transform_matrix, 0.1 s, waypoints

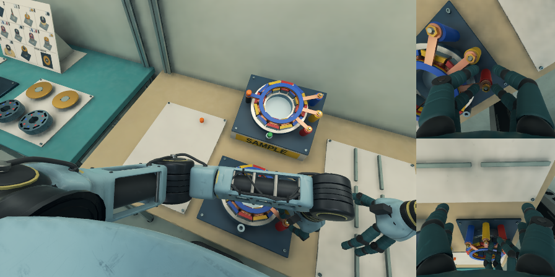R 351 -291 987, 0 26 -97, -100 1 0, 112, tips 19 -66 132, 19 66 131, -19 66 131, -19 -66 131. L 309 -148 967, 7 -5 -100, -62 -78 0, 20, tips 19 18 131, 19 -18 131, -19 -18 131, -19 18 132. Base. Camera 118 24 1530, 51 21 -83, 38 -93 0
right matrix: -0.010 -1.000 0.001 0.351 -0.967 0.010 0.256 -0.291 -0.256 0.002 -0.967 0.987; gripper: 0.112; thumb: 0.019 -0.066 0.132; index: 0.019 0.066 0.131; middle: -0.019 0.066 0.131; ring: -0.019 -0.066 0.131
left matrix: 0.780 -0.622 0.067 0.309 -0.620 -0.783 -0.054 -0.148 0.086 0.001 -0.996 0.967; gripper: 0.020; thumb: 0.019 0.018 0.131; index: 0.019 -0.018 0.131; middle: -0.019 -0.018 0.131; ring: -0.019 0.018 0.132
base: 0.000 0.000 0.000

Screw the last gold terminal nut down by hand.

right matrix: -0.010 -1.000 0.007 0.351 -0.968 0.012 0.251 -0.290 -0.251 -0.004 -0.968 0.987; index: 0.019 0.066 0.132; middle: -0.019 0.066 0.132; ring: -0.019 -0.067 0.131
left matrix: 0.780 -0.622 0.068 0.309 -0.620 -0.783 -0.054 -0.148 0.087 0.000 -0.996 0.967; gripper: 0.019; thumb: 0.019 0.016 0.131; index: 0.019 -0.016 0.131; middle: -0.019 -0.016 0.131; ring: -0.019 0.015 0.131
base: 0.000 0.000 0.001
